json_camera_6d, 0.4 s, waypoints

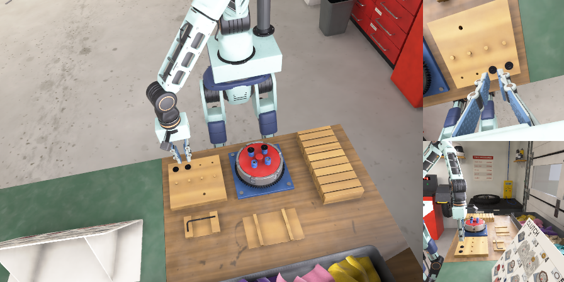R -97 54 1021, 13 62 78, -98 19 2, 20. Base. Camera 903, -13 -62 -77
{"arm": {"position": [-0.097, 0.054, 1.021], "rotation": [0.135, 0.764, -0.631, -0.982, 0.190, 0.020], "gripper": 0.020}, "base": [0.000, 0.000, 0.000]}

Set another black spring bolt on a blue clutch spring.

{"arm": {"position": [-0.086, 0.081, 1.060], "rotation": [0.134, 0.761, -0.635, -0.983, 0.185, 0.015], "gripper": 0.020}, "base": [0.000, 0.000, 0.000]}
